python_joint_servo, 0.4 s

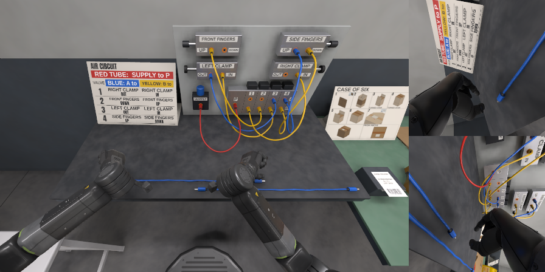R joints 8 9 -37 119 -46 -102 6, 384 -204 79, 3 -71 -71, 100 -1 6, 11, tips 15 28 124, 15 65 125, 7 44 74, -10 40 66, -21 39 60. L joints 11 46 -37 126 -15 -96 25, 389 354 78, 5 71 -70, -100 2 -5, 11, tips 15 -29 124, 15 -65 126, 6 -44 75, -10 -40 66, -21 -40 59. Torso joints 379. Base. Head 0 48. Camera 70 1 619, 67 0 -74, 0 -100 0
right.servo_j([0.139, 0.152, -0.652, 2.080, -0.809, -1.778, 0.108])
right.gripper.move(0.011)
right.move_thumb(0.015, 0.028, 0.124)
right.move_index(0.015, 0.065, 0.125)
right.move_middle(0.007, 0.044, 0.074)
right.move_ring(-0.010, 0.040, 0.066)
right.move_little(-0.021, 0.039, 0.060)
left.servo_j([0.193, 0.798, -0.638, 2.192, -0.262, -1.682, 0.433])
left.gripper.move(0.011)
left.move_thumb(0.015, -0.029, 0.124)
left.move_index(0.015, -0.065, 0.126)
left.move_middle(0.006, -0.044, 0.075)
left.move_ring(-0.010, -0.040, 0.066)
left.move_little(-0.021, -0.040, 0.059)
torso.move(0.379)
base.move(0.000, 0.000, 0.000)
head.move(0.000, 0.838)

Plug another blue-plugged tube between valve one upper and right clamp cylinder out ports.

right.servo_j([0.091, 0.170, -0.658, 2.012, -0.811, -1.694, 0.192])
right.move_thumb(0.015, 0.029, 0.124)
right.move_index(0.015, 0.065, 0.126)
left.servo_j([0.150, 0.781, -0.663, 2.120, -0.315, -1.608, 0.486])
